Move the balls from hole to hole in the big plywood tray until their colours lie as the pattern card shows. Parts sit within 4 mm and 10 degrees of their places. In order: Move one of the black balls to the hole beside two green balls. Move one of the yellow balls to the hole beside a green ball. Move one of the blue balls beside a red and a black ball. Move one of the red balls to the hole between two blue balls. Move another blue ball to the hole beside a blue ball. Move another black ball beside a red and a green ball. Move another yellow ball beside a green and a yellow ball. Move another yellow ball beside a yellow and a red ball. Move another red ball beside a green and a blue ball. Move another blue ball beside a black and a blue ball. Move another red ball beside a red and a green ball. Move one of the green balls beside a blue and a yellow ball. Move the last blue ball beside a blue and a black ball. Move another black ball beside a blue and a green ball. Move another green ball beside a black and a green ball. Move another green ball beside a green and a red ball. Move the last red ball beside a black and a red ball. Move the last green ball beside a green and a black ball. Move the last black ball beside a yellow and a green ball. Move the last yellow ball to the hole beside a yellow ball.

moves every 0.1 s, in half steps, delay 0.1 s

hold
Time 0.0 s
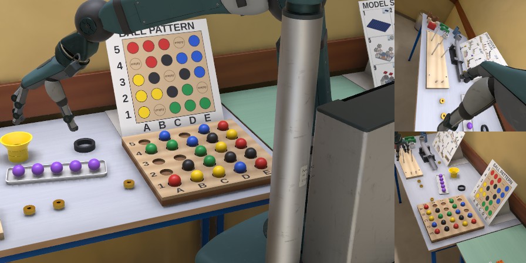C527 R427638531500600499404500529096t515488623i523605624m506606625e539568501

hold
Ri501500500
Ri502500500m501500500
Rm502500500
Rm502500500
hold
Ri501500500
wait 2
B496500494
B486500479
R502498500 B473501461
R504498499 B464502448
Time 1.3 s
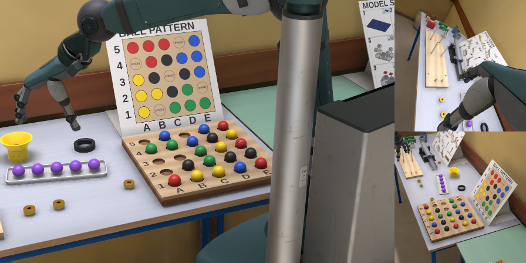C527 R429639532500600499405500532096t515488623i524605624m506606625e540568500

B462502445
B466502451
B475501465
B488500484
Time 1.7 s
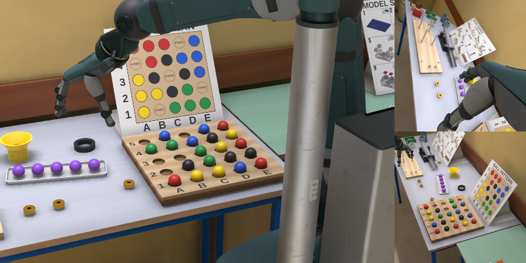C527 R447638539500600499411500546096t515488623i524605624m506606625e551568490

R498500500
hold
R500500500
hold
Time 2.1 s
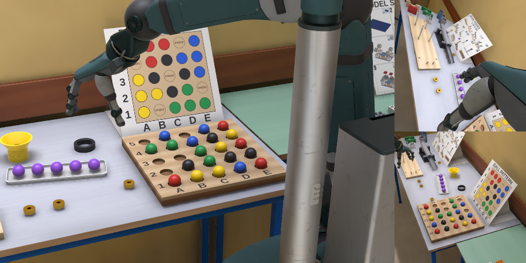C527 R450638539500600499413500549096t515488623i524605624m506606625e553568488

hold
R506504509500502500500t500504501i500494501m500495500
R512506520500506500500t500511501i500485501m500488500
R519512537500508500500t500512501i500486501m500488500
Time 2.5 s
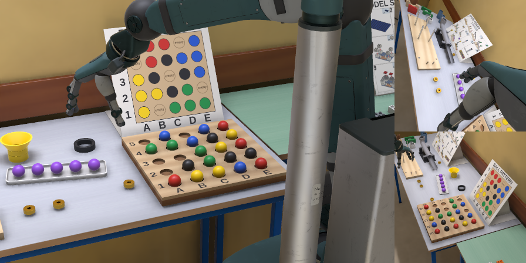C527 R450639540500600499413500549096t515489623i524604625m506605625e553568488

R526518550500512500500t500513500i500489500m500488500
R536524560500516502500t500511500i500489500m500488500
R544528569502518502500t500512500i500489500m500488500
R551530574502518500500t500513500i500489500m500488500
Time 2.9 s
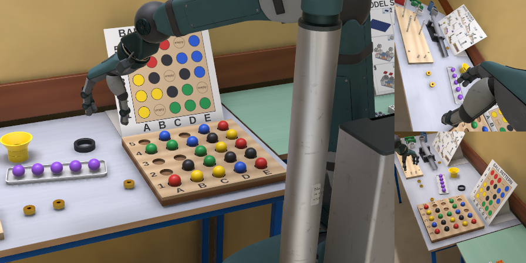C527 R455642549499600499418499557069t515504624i524587626m506590625e553568489

R553532575502520500500t500511500i500495500m500489500
R557536574502520500500t500503500i500495500m500495500
R561538572502520500500t500502500m500496500
R562540569502520500500t500499500i500499500m500499500
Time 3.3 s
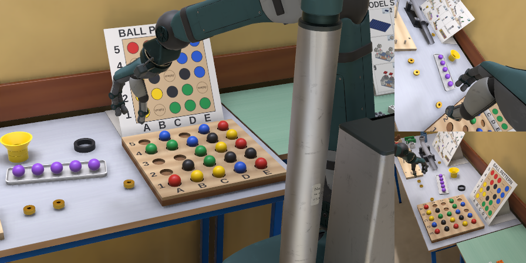C527 R466650565499600500427499568045t515517624i524577626m506576625e552568492

R564542565502520500500t500506499i500497499m500496499
R565546561502518500500t500503500i500499500m500499500
R566550558502518500500t500506499i500496499m500497499
R564552555502518500500t500500501i500501500m500501500
